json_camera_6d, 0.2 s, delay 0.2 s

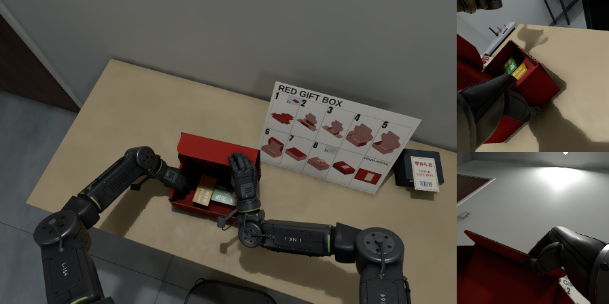R 8 20 844, -31 -72 63, 8 -67 -73, 0, tips 13 32 104, 15 42 105, 3 44 105, -11 44 104, -24 43 93. L -170 126 1047, 0 40 92, -95 -28 12, 3, tips 12 -32 104, 14 -48 104, 3 -48 103, -11 -49 104, -23 -48 91. Base. Camera 1027, 0 -39 -92
{"right": {"position": [0.008, 0.020, 0.844], "rotation": [-0.947, 0.182, -0.265, 0.076, -0.675, -0.734], "gripper": 0.000, "thumb": [0.013, 0.032, 0.104], "index": [0.015, 0.042, 0.105], "middle": [0.003, 0.044, 0.105], "ring": [-0.011, 0.044, 0.104], "little": [-0.024, 0.043, 0.093]}, "left": {"position": [-0.170, 0.126, 1.047], "rotation": [-0.308, 0.873, -0.377, -0.951, -0.284, 0.119], "gripper": 0.003, "thumb": [0.012, -0.032, 0.104], "index": [0.014, -0.048, 0.104], "middle": [0.003, -0.048, 0.103], "ring": [-0.011, -0.049, 0.104], "little": [-0.023, -0.048, 0.091]}, "base": [0.000, 0.000, 0.000]}

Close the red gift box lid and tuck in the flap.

{"right": {"position": [0.009, 0.022, 0.862], "rotation": [-0.952, 0.236, -0.195, 0.039, -0.538, -0.842], "gripper": 0.000, "thumb": [0.017, 0.059, 0.089], "index": [0.016, 0.028, 0.099], "middle": [0.004, 0.037, 0.101], "ring": [-0.009, 0.036, 0.100], "little": [-0.023, 0.039, 0.092]}, "left": {"position": [-0.170, 0.125, 1.048], "rotation": [-0.307, 0.873, -0.378, -0.952, -0.283, 0.119], "gripper": 0.000, "thumb": [0.017, -0.061, 0.088], "index": [0.017, -0.029, 0.094], "middle": [0.004, -0.041, 0.099], "ring": [-0.011, -0.045, 0.102], "little": [-0.023, -0.048, 0.091]}, "base": [0.000, 0.000, 0.000]}
